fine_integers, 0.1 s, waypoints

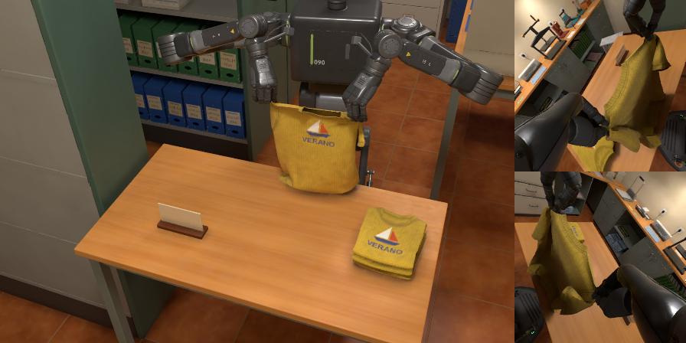R 313 -158 354, -16 0 -99, 90 40 -14, 0, tips 13 47 121, 22 50 125, 3 46 124, -13 46 122, -28 49 109. L 358 100 354, -15 5 -99, -74 66 15, 0, tips 14 -40 124, 22 -51 126, 1 -50 127, -13 -47 122, -28 -49 110. Base. Camera 1717 157 1260, -75 -20 -64, -22 98 -5
31261,-15833,35393,-16409,-25212,1317,0,1301,4694,12143,2225,4952,12545,319,4573,12378,-1294,4649,12192,-2790,4895,10905,35785,10021,35411,12445,-27553,-1683,0,1373,-4023,12416,2203,-5148,12603,140,-5049,12668,-1265,-4732,12181,-2779,-4852,10950,0,0,0

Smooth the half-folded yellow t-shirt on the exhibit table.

32561,-16124,34272,-16353,-25046,1358,14,2109,8051,9952,1757,2282,11078,509,3646,11812,-1295,4647,12194,-2785,4894,10906,36993,9743,34323,12256,-27498,-1768,0,2200,-8326,9710,1756,-2296,11020,517,-3524,11690,-1264,-4786,12179,-2776,-4850,10951,-1,0,1
